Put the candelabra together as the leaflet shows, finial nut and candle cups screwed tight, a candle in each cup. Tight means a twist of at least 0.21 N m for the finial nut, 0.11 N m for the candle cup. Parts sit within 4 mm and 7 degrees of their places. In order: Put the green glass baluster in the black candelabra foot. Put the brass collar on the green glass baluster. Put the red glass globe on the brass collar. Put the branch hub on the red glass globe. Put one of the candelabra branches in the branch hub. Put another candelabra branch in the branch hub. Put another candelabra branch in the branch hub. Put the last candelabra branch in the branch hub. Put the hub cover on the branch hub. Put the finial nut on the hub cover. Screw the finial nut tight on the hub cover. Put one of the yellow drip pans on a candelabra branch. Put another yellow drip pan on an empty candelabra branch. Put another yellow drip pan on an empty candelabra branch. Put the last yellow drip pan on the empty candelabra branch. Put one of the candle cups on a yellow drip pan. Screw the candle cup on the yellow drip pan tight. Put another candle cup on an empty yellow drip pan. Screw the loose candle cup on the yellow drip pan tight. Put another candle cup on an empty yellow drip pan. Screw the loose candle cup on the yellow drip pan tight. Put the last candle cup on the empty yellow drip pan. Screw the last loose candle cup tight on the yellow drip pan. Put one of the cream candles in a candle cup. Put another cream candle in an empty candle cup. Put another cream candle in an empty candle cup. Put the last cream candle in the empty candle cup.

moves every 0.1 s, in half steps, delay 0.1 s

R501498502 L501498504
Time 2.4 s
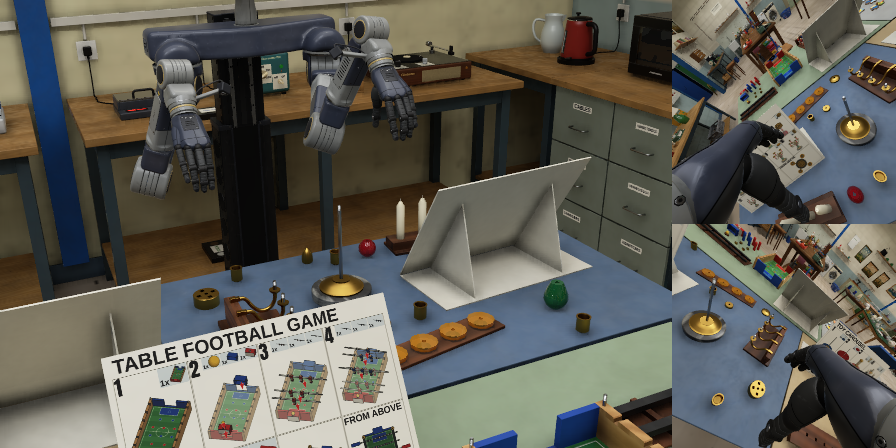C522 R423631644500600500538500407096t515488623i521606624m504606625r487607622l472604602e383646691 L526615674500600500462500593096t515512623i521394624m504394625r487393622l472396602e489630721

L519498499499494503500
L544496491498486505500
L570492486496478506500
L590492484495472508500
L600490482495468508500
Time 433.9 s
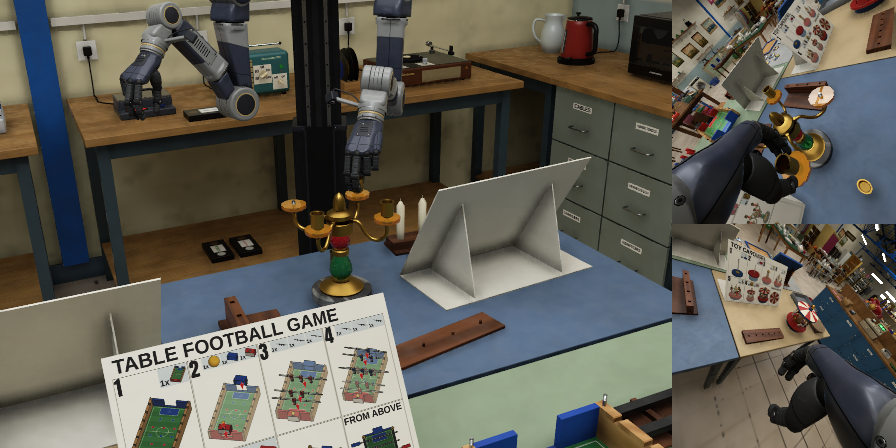C522 R384607698500600500452500412043t515517624i524576625m507576625r490541566l479539559e432615750 L508640654499600501523500597031t515476625i524431625m506430626r490460564l479461557e532615749

L500498500499404498500r500500501l500500501
L500500500500404500500
L499500503502410499500l500499501
L501498502501428497500e448488465
L501498504501450497500l500499501
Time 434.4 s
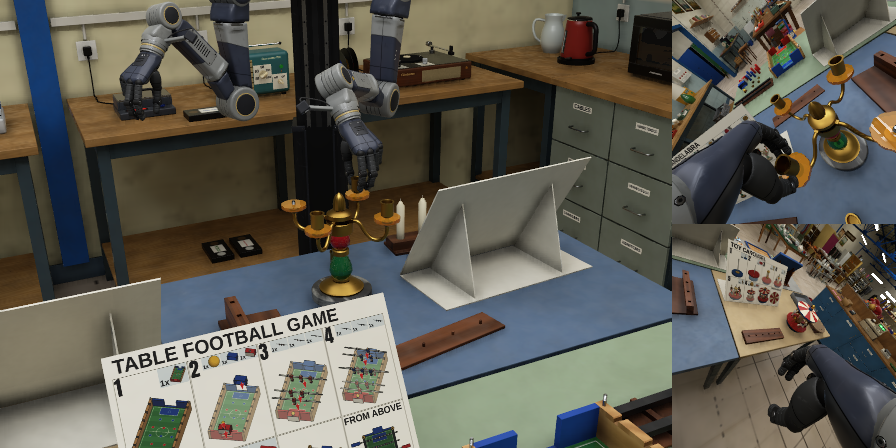C522 R384607698500600500452500412043t515517624i524576625m507576625r490541566l479539559e432615750 L508640653499600499446500584031t515476625i524431625m506431626r490460566l479462558e526614744

L500500504502476499500
L501500504
hold
hold
hold
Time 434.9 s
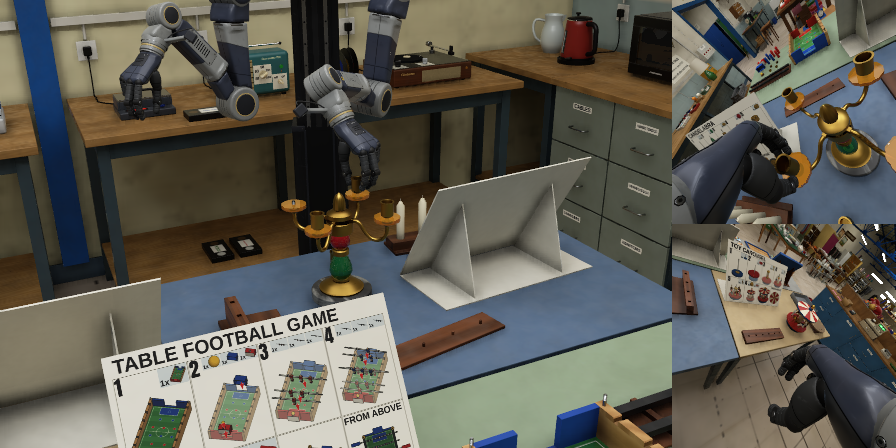C522 R384607698500600500452500412043t515517624i524576625m507576625r490541566l479539559e432615750 L508640654500600500429500570031t515476625i524431625m506431626r490460566l478461559e521613741

Lt500497500i500502500m500503500
Lt500489500i500510500m500506500
Lt500494500i500510500m500506500
Lt500500499i500506500m500506500
Lt500495499i499503499m500502499
Lt501487497i499505498m500504498r500500499l501500499
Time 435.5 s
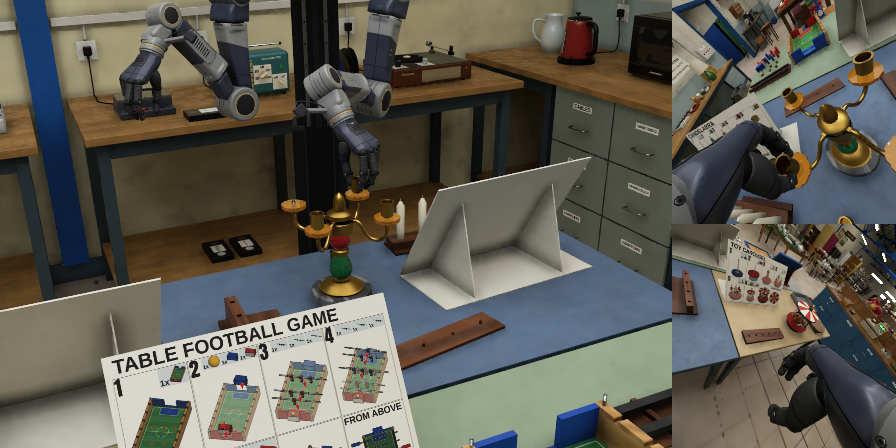C522 R384607698500600500452500412043t515517624i524576625m507576625r490541566l479539559e432615750 L508640654501600500429500570022t515473625i525436626m506436626r490460566l478461559e521613741

Lt502480495i498508497m500506497r500500497l501500497
L501498504500498500500t502479494i498509497m500508497
L503498501500500500500i498510497m499508496r500500497l501500497
L503500501500518500500r500500497l501500498
L503498501500540500500t502482495i499509497m500508497l500500498
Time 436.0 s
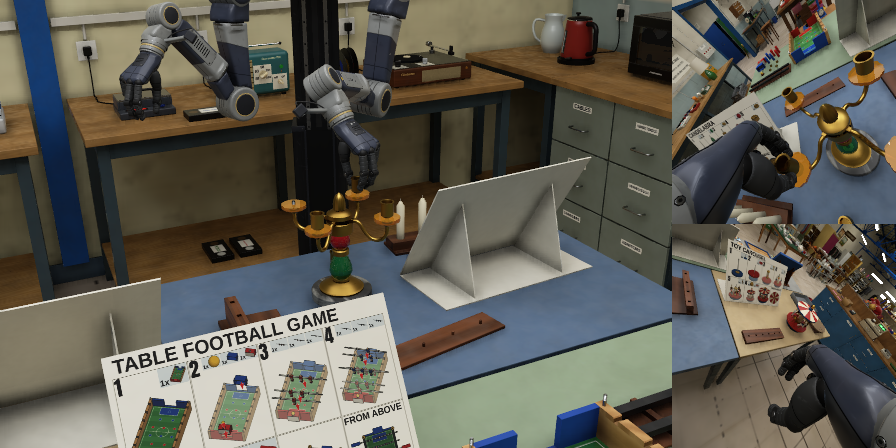C522 R384607698500600500452500412043t515517624i524576625m507576625r490541566l479539559e432615750 L508640654501600500428500570020t515471625i524436626m507436626r490460563l479461557e521613741

L503500501501566502500t501486496i499507498m500505498r500500497l500500498
L503500501499588503500l500500498
L503500503499594503500t501484496i498508498m500506498r500499497l500499498
L501500502500594500500t501482495l500499498
L501500502500594500500t501481494i498510497m500508497
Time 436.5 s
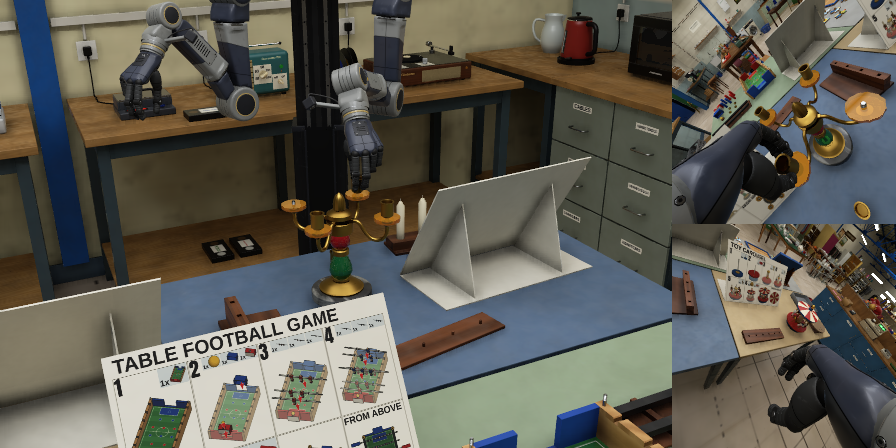C522 R384607698500600500452500412043t515517624i524576625m507576625r490541566l479539559e432615750 L508640654500600501486499599020t515471625i524436626m506436625r490460559l479460553e531615749

L501500502499594503500r500499499l500499499
L501500502499596503500t501481494
L501500502501598502500l500499499
L501500502501600502500i499511497r499499499
L501500502498600501500
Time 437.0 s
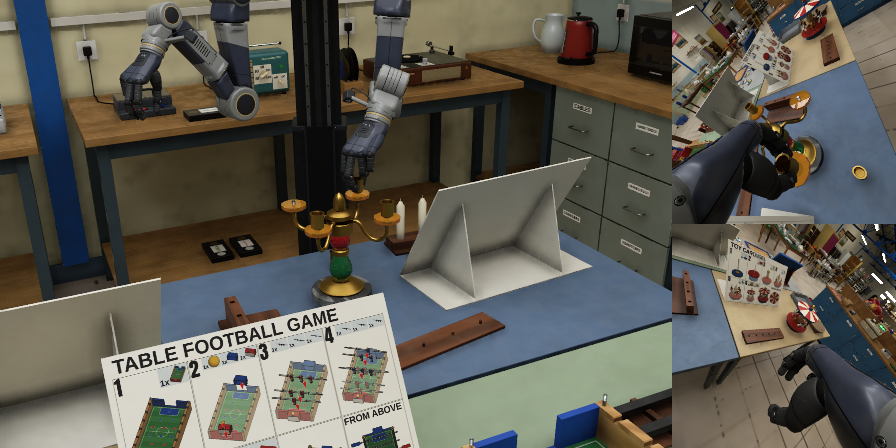C522 R384607698500600500452500412043t515517624i524576625m507576625r490541566l479539559e432615750 L508640654500600501562500579019t515471625i524436626m506436625r490459557l478459551e529614742

L501500502498598501500
L499500503500598500500e493464410
L501500502500588500500
L501500502501570502500
L501500504500542500500
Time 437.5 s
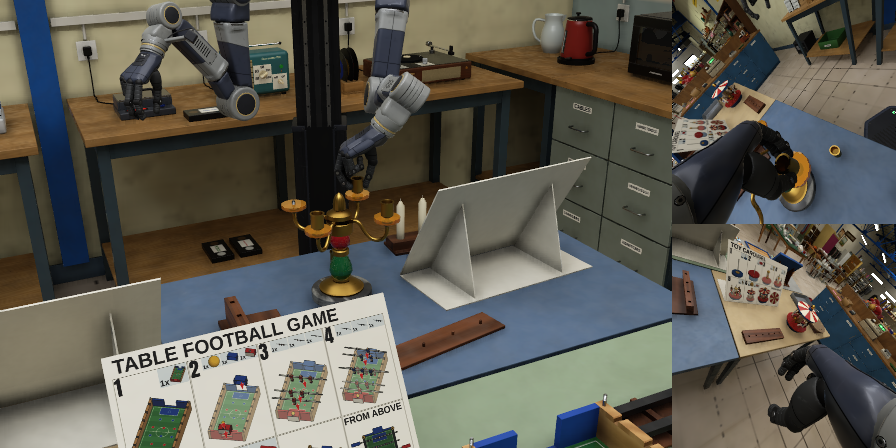C522 R384607698500600500452500412043t515517624i524576625m507576625r490541566l479539559e432615750 L508640653499600501600501498019t515471625i525437626m506437625r490458556l478458551e528606720

L501498504500516500500
L501500504500504500500
Lt500486496i498508497m500505498r500499499
Lt500487496
L501498502500498500500t500494498i499504499m500503499
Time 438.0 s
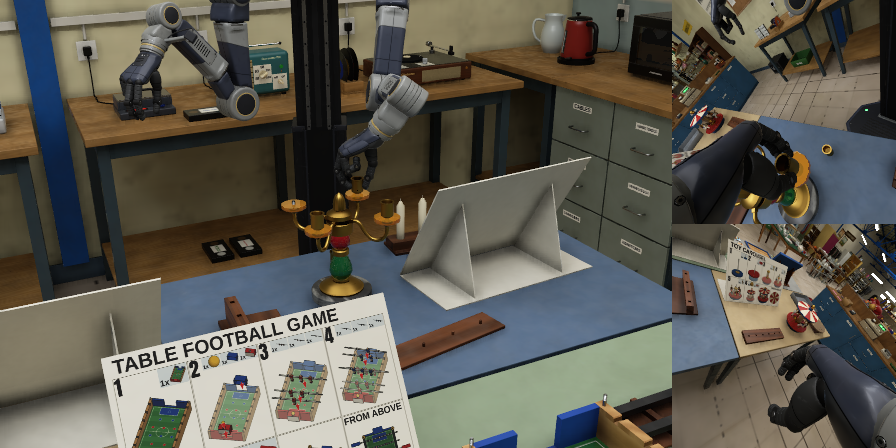C522 R384607698500600500452500412043t515517624i524576625m507576625r490541566l479539559e432615750 L508640653499600501596501472019t515471625i525437626m506436625r490458556l478458551e528604715

L501500502500496500500t501500500i501500500m500501500r500501500
L501500502500484500500t501501500i500498500m500499500
L501498504500464500500t500502500i500497500m500497500
L501500504499440498500t500503500i500496500m500496500
L501500502499420498500t500504500i500494500m500495500r500501502l500501502
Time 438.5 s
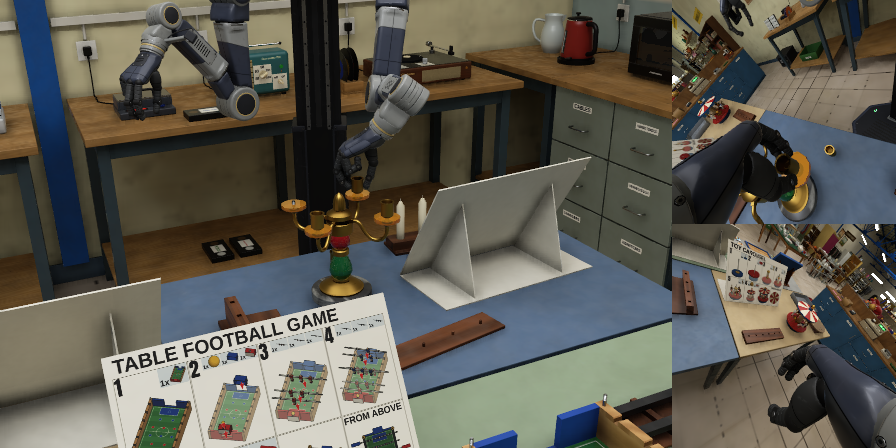C522 R384607698500600500452500412043t515517624i524576625m507576625r490541566l479539559e432615750 L508640653499600501599501485024t515474625i525434626m506434626r490458556l478458551e528606718

L501500502500408500500t500503500i499496500m500497500r500501506l500501503
L501498504500406500500t500501500i499498500r500501505l501502506
L501498504500406500500l500500504
L501500502499404498500i500501500r500500502l500500502
L501500502499404498500r500500502l500500502
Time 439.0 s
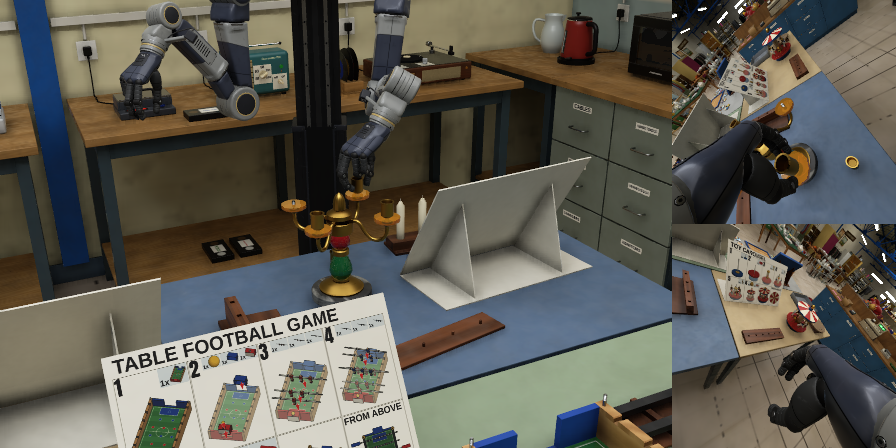C522 R384607698500600500452500412043t515517624i524576625m507576625r490541566l479539559e432615750 L508640654499600501582500557032t515477625i524429626m506430626r490460561l478460555e529613739

L499498503500406500500r500500502
L498498501500406500500r500500502
L498500501499406498500r500500502l501500501
L501500502499404498500r500500502
L501500502499404498500r500500502l500500501
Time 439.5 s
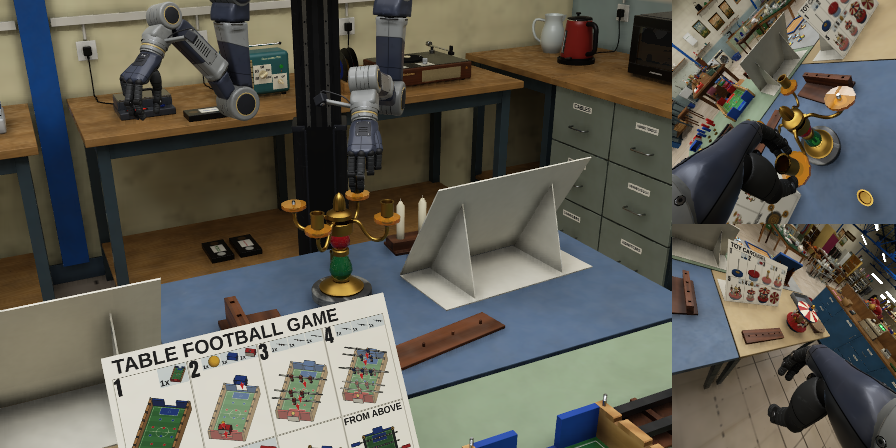C522 R384607698500600500452500412043t515517624i524576625m507576625r490541566l479539559e432615750 L508640654500600501498499600031t515477625i524430626m506430626r490460564l478460558e532615749

L501500502499416498500l500501501e453492467
L501498502500434500500
L500498504502458499500
L501500504502482499500
hold
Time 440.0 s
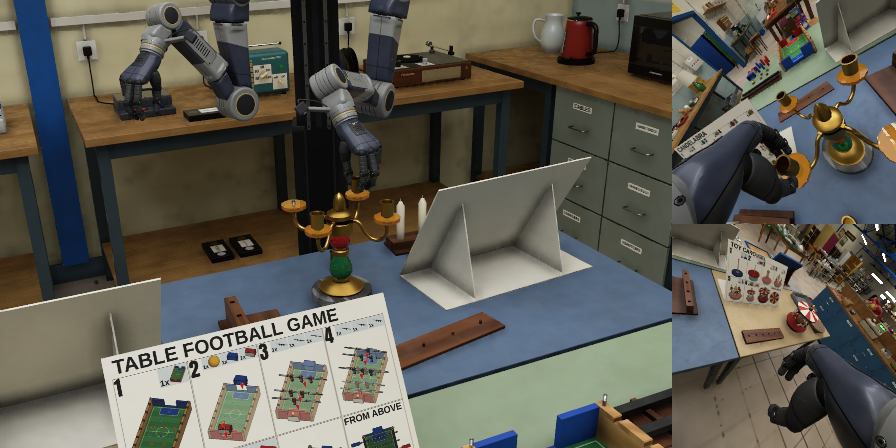C522 R384607698500600500452500412043t515517624i524576625m507576625r490541566l479539559e432615750 L508640653500600499435500576031t515477625i524430626m506430626r490460566l478461559e523613743

hold
Lt500498500i500502500m500501500
Lt500489500i500507500m500510500
Lt500494500m500511500
Li500507500m500506500
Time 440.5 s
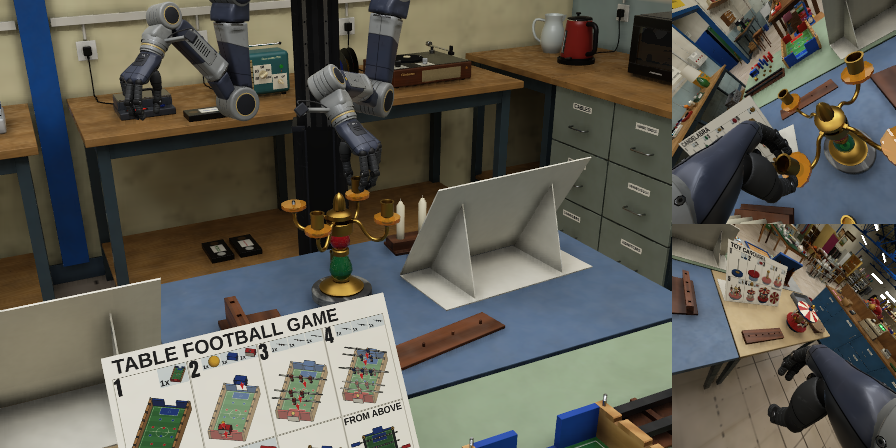C522 R384607698500600500452500412043t515517624i524576625m507576625r490541566l479539559e432615750 L509640654500600500434500575029t515475625i524432626m506431626r490460566l478461559e522613742

Lt501494498i499503499m500502498
Lt502486496i499505498m500505497r500500498l501500498
Lt502480494i498507497m500508496r500500497
L501498502500514500500t502482495r500500497l501499497
L503498501500534500500t501486496i499506498m500506497r500500497
L503498501500558500500r500500497l501500498
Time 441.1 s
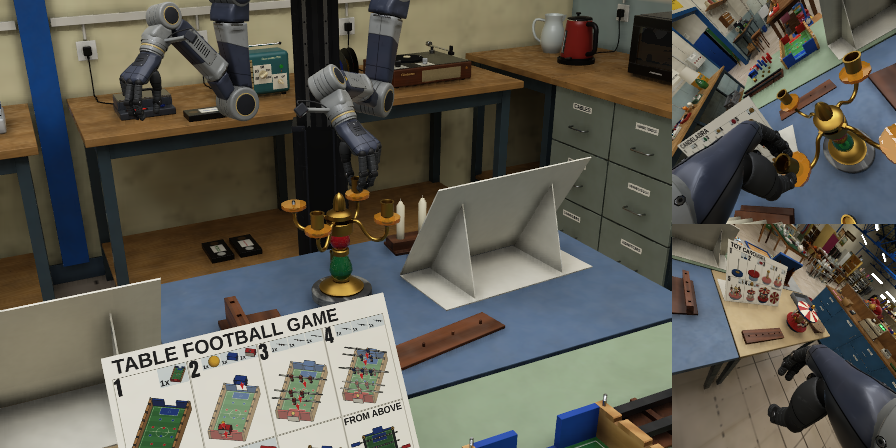C522 R384607698500600500452500412043t515517624i524576625m507576625r490541566l479539559e432615750 L508640654500600500437500578020t515471624i524436625m506437625r490460564l479461557e523613743

L501500502501582502500r500500497l500500498
L501500502499594503500r500500497l500500498
L501498502499596503500t501485496i499507498m499507498l500500498
L501498502498594501500t501483495i499508498m499508497r500499497l500499498
L501500502498592501500t501482495i498509498l500499498
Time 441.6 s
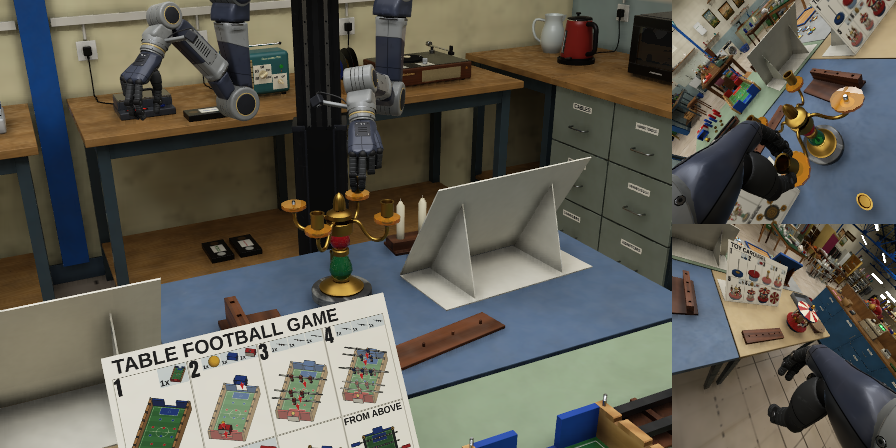C522 R384607698500600500452500412043t515517624i524576625m507576625r490541566l479539559e432615750 L508640654500600501498499600020t515471624i524436625m507436625r490460560l479460554e532615750

L501500502498592501500t501481495m500509497
L501500502501596502500r500499499l500499499
L500500500501598502500l500499499
L499500503501596502500
L499500503500596500500t501481494i499509497r499499499
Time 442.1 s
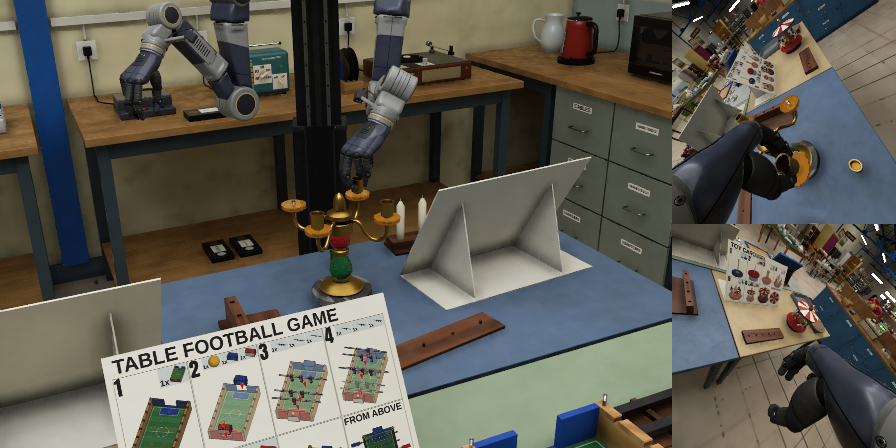C522 R384607698500600500452500412043t515517624i524576625m507576625r490541566l479539559e432615750 L508640653499600501576500565019t515471625i524436626m506437625r490459557l478459552e529613738

L499500503500598500500e493466410
L499498503501588502500
L500498504500568500500
L501498504500544500500
L501498504502520499500
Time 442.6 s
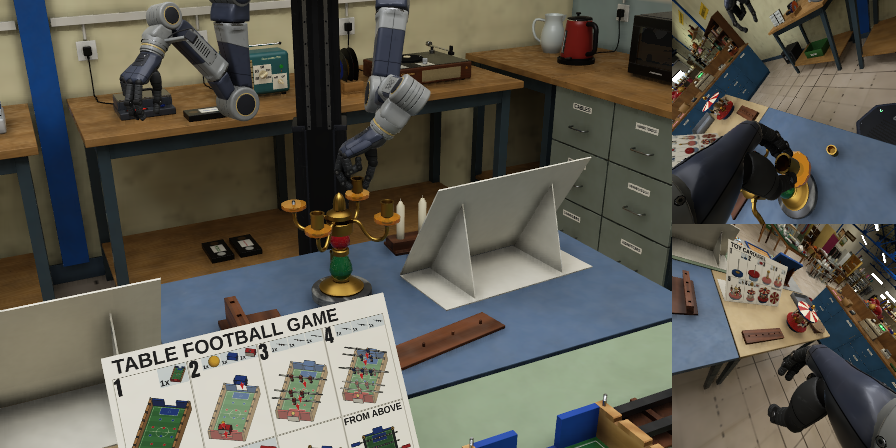C522 R384607698500600500452500412043t515517624i524576625m507576625r490541566l479539559e432615750 L508640653499600500598501480019t515471625i524436626m506437626r490458556l478458551e528605717

Lt500486496i499507498m500506497r500499499
hold
hold
hold
hold
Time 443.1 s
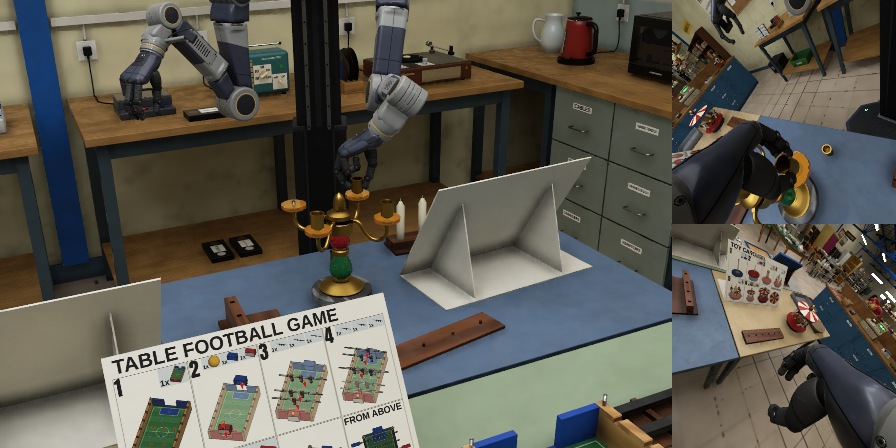C522 R384607698500600500452500412043t515517624i524576625m507576625r490541566l479539559e432615750 L508640653499600501596501472020t514471625i525436626m506436625r490457556l478458551e528604715

L500498504
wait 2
Lt501489497i499505498m500505498
L500498504500494500500t500496499i500502499m500502499
L501498504500476500500t500501500i500499500m500499500
L501498504500454500500t500502500i500498500m500498500
L501500504500430500500t501503500i500496500m500497500
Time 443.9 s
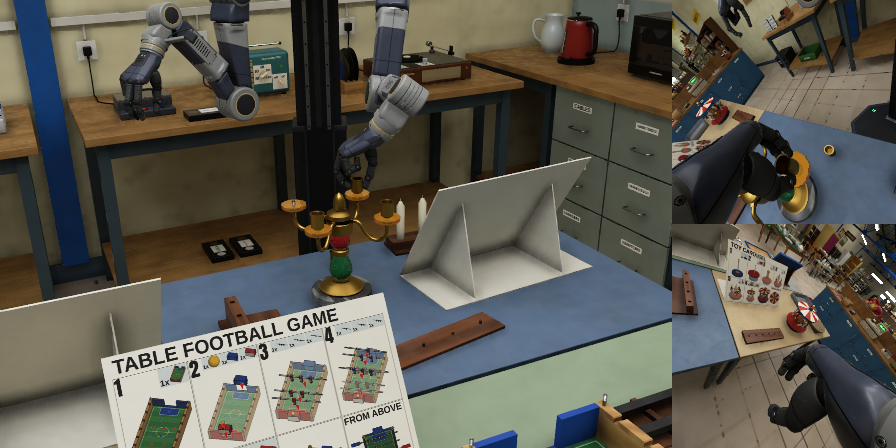C522 R384607698500600500452500412043t515517624i524576625m507576625r490541566l479539559e432615750 L508640653499600502599501484023t513473625i525435625m506435626r490457556l478458551e528605717

L501500504499414498500t501504500i500495500m500496500
L501500502499406498500m500496500r500502504l500502504
L503500501500404500500t501502500i499498500r500501504l500501503
L503500501500404500500t501500500r500502507l501502506
L501498502499406498500
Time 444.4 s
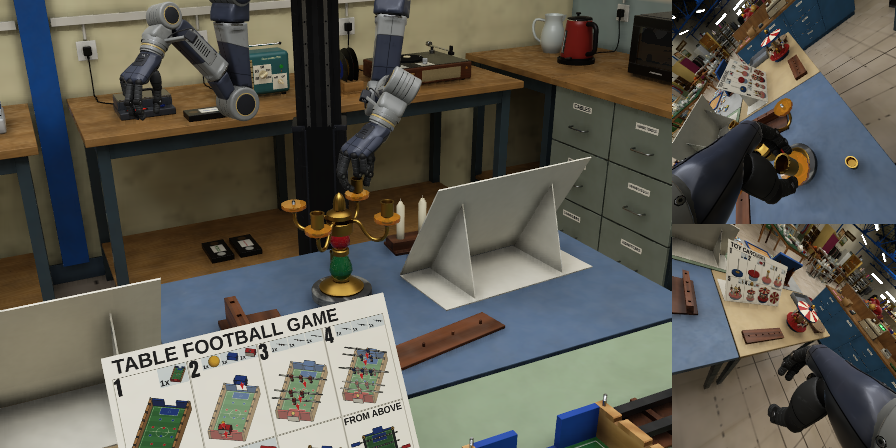C522 R384607698500600500452500412043t515517624i524576625m507576625r490541566l479539559e432615750 L508640654499600501578500563032t514477625i524430625m506430625r490459559l478460554e528613737

L501498502499408498500r500500503l500500503
L501500502499408498500r500500502l500500502
L499500503500406500500r500500502
L499500503500406500500
L501500502499404498500r500500501l501500501
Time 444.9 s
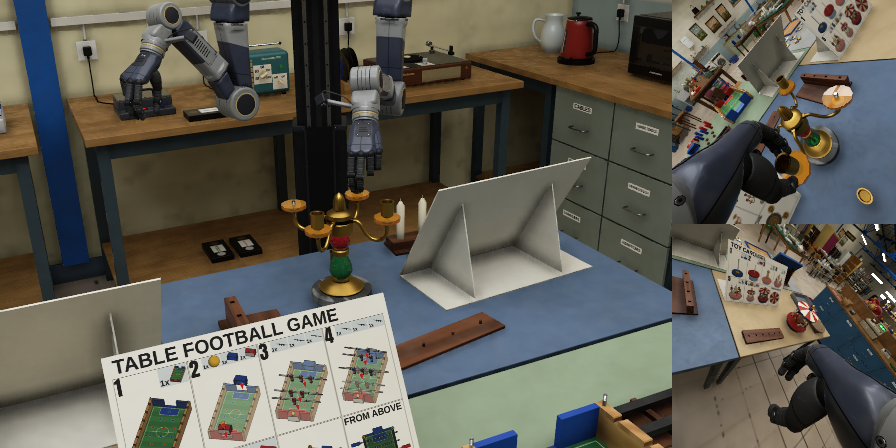C522 R384607698500600500452500412043t515517624i524576625m507576625r490541566l479539559e432615750 L509640654499600501509499600031t515477625i524430625m506430625r490459565l478461559e532615750

L500498500499406498500r500500501e456492470
L499498503499420498500
L500500504502440499500
L501500504502466499500
hold
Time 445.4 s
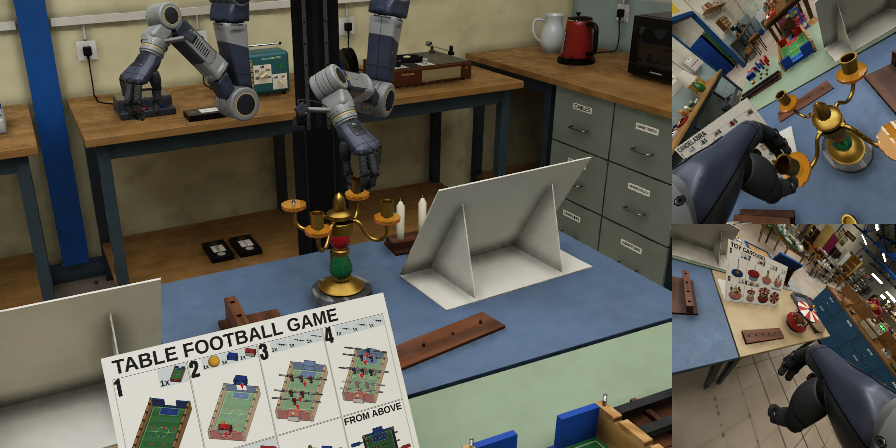C522 R384607698500600500452500412043t515517624i524576625m507576625r490541566l479539559e432615750 L508640654500600500435500576031t515477625i524430625m506430626r490460566l479461560e523613743

L501500504500498500500
hold
hold
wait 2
L502500499
hold
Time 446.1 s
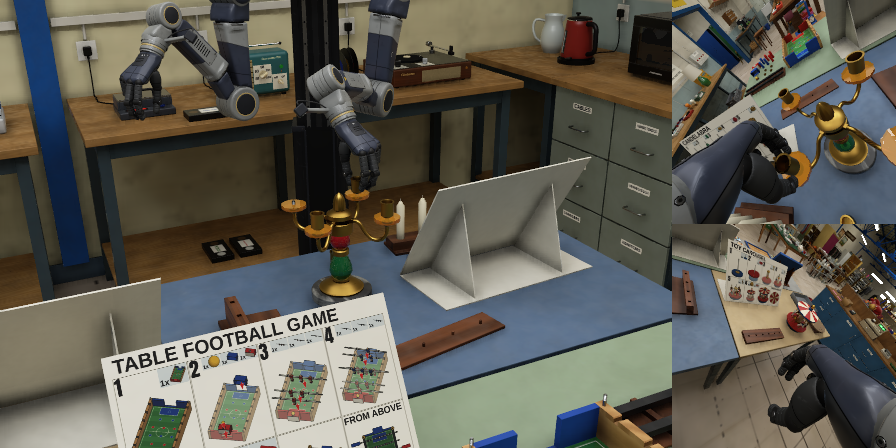C522 R384607698500600500452500412043t515517624i524576625m507576625r490541566l479539559e432615750 L508640654500600500433500574031t515477625i524430625m506430625r490460566l479461560e522613743

hold
hold
Lt500494500i500507500m500508500
Li500511500m500511500
Lt500494500i500505500m500506500
Lt500498499m500501499
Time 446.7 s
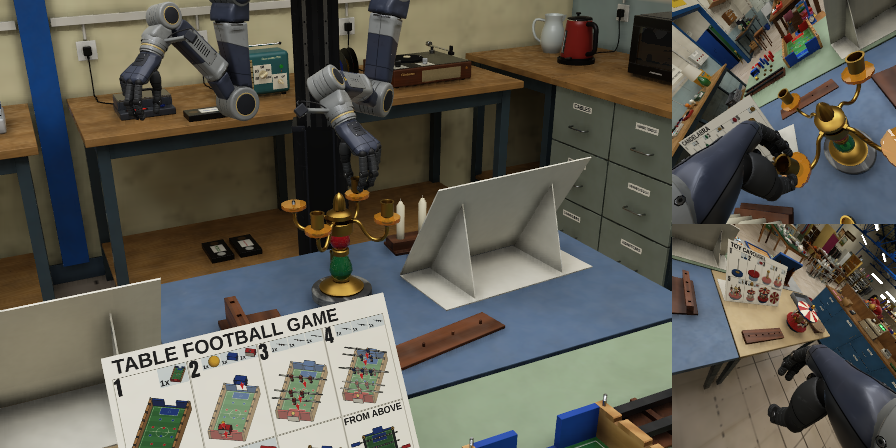C522 R384607698500600500452500412043t515517624i524576625m507576625r490541566l479539559e432615750 L508640653500600500433500575022t515474625i524437626m506437626r490460566l479461560e522613742

Lt501491498i499502499m500503498r500500499l500500499
Lt501485496i499506498m500506497r500500497l500500497
Lt502481494i498509497m500509496
Lr500500497l501500497
L503498501500510500500r500500497l501499498
L503498501500530500500l501499498
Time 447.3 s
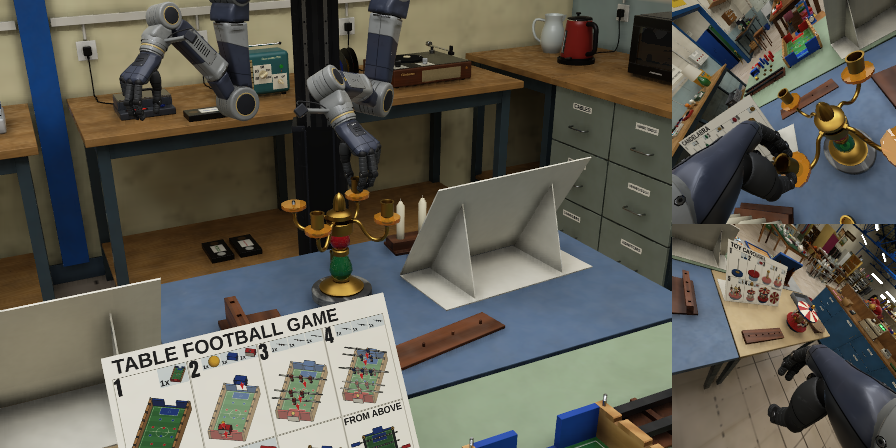C522 R384607698500600500452500412043t515517624i524576625m507576625r490541566l479539559e432615750 L508641654500600500434500575020t515472624i523437625m507437625r490460562l479461556e522613742

L503498501500554500500t501482495r500500497l500500498
L503498501501578502500
L503500501501592502500r500499497l500500498
L503498501498596501500
L503498501498594501500
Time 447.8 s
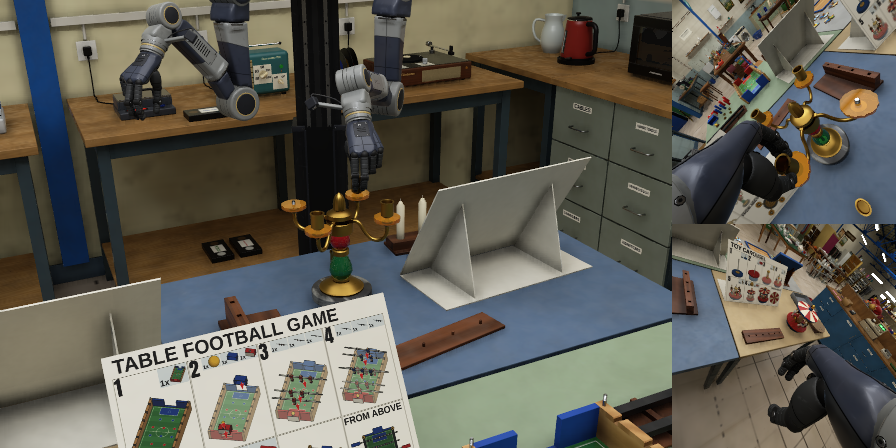C522 R384607698500600500452500412043t515517624i524576625m507576625r490541566l479539559e432615750 L508641653500600501493499600020t516472624i523437625m506437625r490459558l479460553e530615749

L503500501499592503500r500499498l500499499
L501500502499592503500
L501500502501594502500
L501500502501596502500t500482495r499499499l500499499
L501498502501598502500
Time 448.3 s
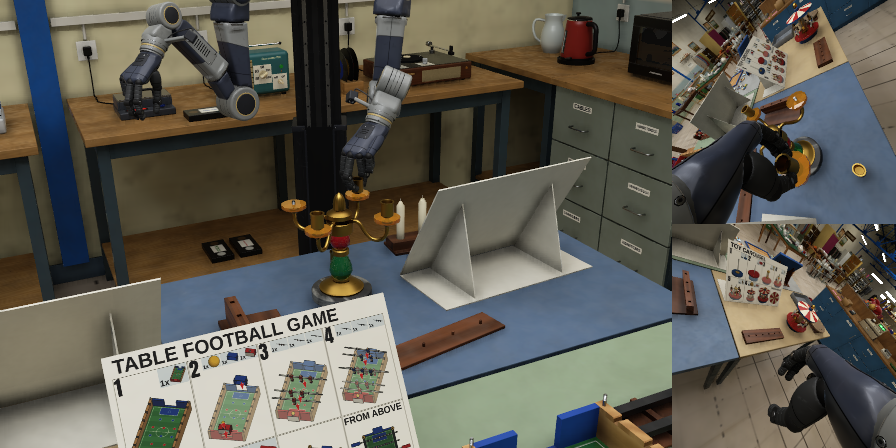C522 R384607698500600500452500412043t515517624i524576625m507576625r490541566l479539559e432615750 L508641653500600501573500569020t516471624i523436625m506437625r490458556l478459552e530614743

L501498502501598502500
L501500504501596502500e490468409
L501500504501590502500
L501498504500574500500
L501498504500550500500
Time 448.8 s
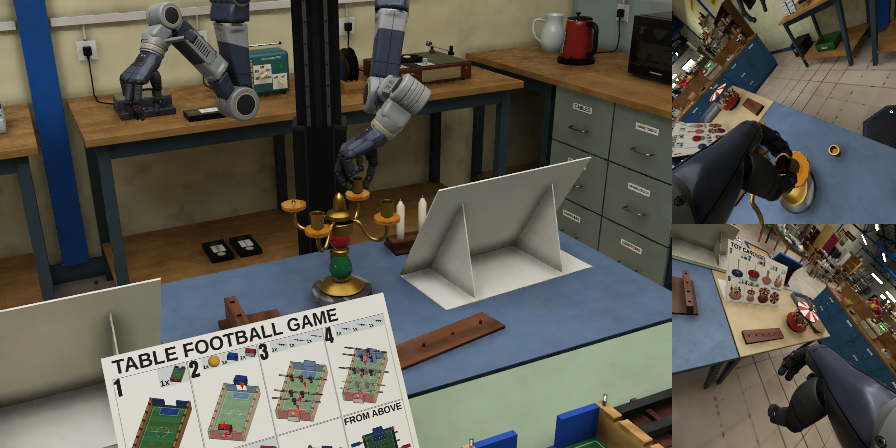C522 R384607698500600500452500412043t515517624i524576625m507576625r490541566l479539559e432615750 L508641653499600501599501488020t516471624i523436625m506437625r489457556l478458551e527607721

L501498504502524499500
hold
L501498504500500500500
hold
Lt500489497i500506498m500505498
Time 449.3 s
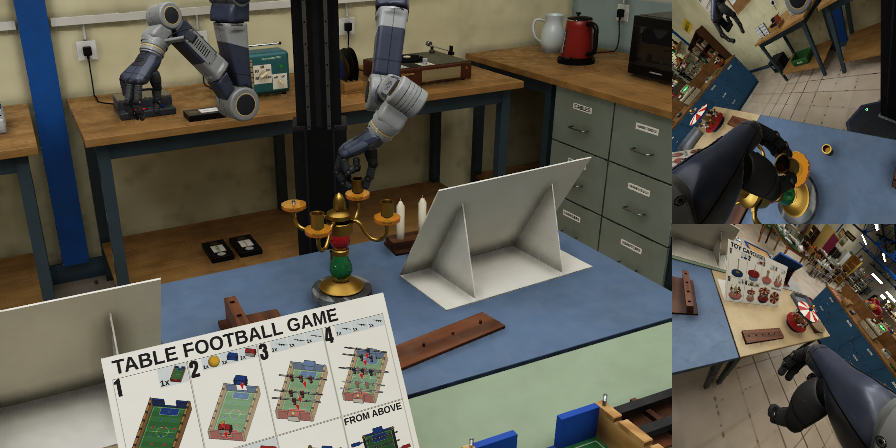C522 R384607698500600500452500412043t515517624i524576625m507576625r490541566l479539559e432615750 L508641653499600501596501472020t515471624i523436625m506437625r489457556l478458551e528604715

L501500504500498500500t500498500i500501500m500501500
L501500504500488500500t500501500i500499500m500499500
L501498504500466500500t500502500i499497500m500498500
L501498502500440500500t500503500i499496500m500497500
L501500502500416500500t501503500i500496500m500496500
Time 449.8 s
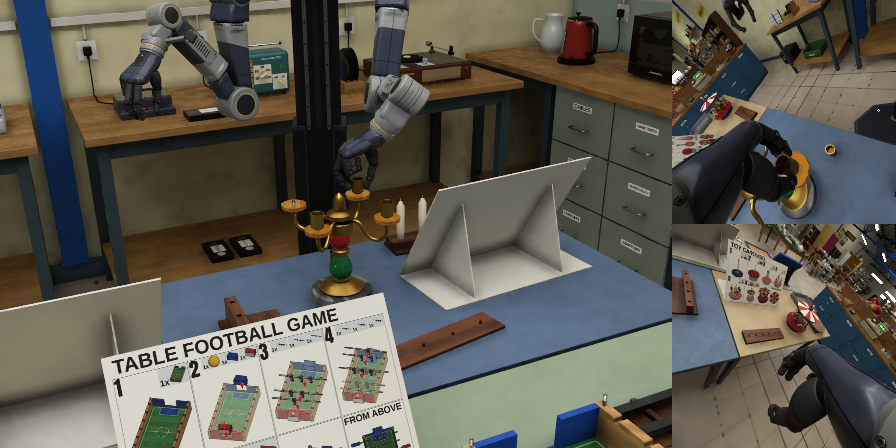C522 R384607698500600500452500412043t515517624i524576625m507576625r490541566l479539559e432615750 L508641653499600501600501490025t514474625i523434625m507435625r489457556l478458551e528606718

L501500502499400498500t501503500
L503500503499394498500r500501502l500501501
L501498504500394500500t500500499m500499500r501503503l500500503
L501498502500396500500t500499500r500502506l500501503
L500500500499398498500m500499500r500501504l501502506e509508561
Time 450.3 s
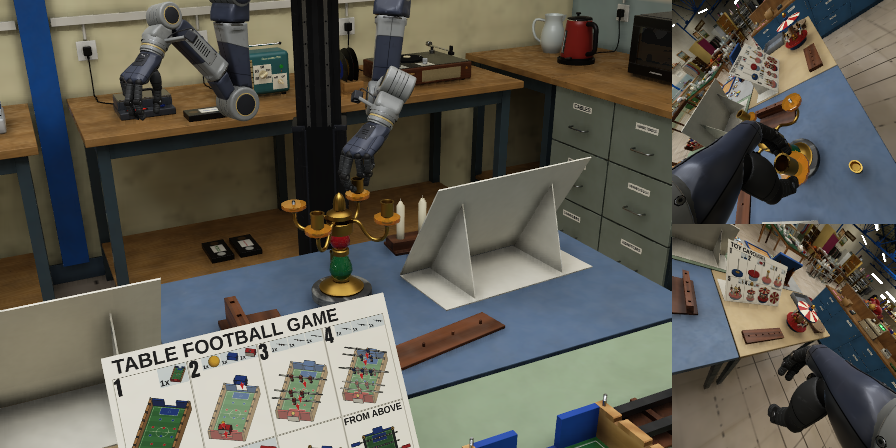C522 R384607698500600500452500412043t515517624i524576625m507576625r490541566l479539559e432615750 L509641654499600501566499576031t515477624i524431625m507431625r490460558l478459553e529614741

L500500500497400499500r500500503e495502543
L501498502497402499500r500500502l500500503e482498524
L501500504499402498500r500500502l500500502
L500502504502400499500r500500502
L501500502502396499500r500500502
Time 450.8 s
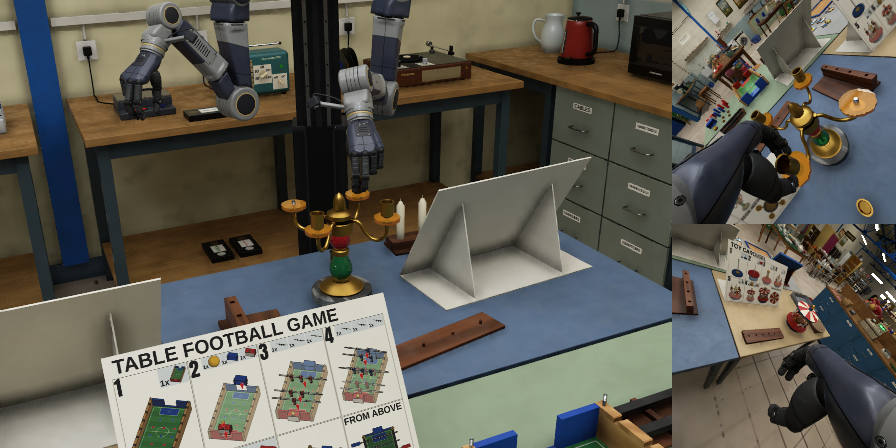C522 R384607698500600500452500412043t515517624i524576625m507576625r490541566l479539559e432615750 L509641653499600500478500597030t515476625i524431625m507430625r490460563l478461559e527614751

L501500502501394497500r500500502l501500501e411476459
L499500503501410497500
L498498505501432497500
L501498504502462499500
L501498504502488499500
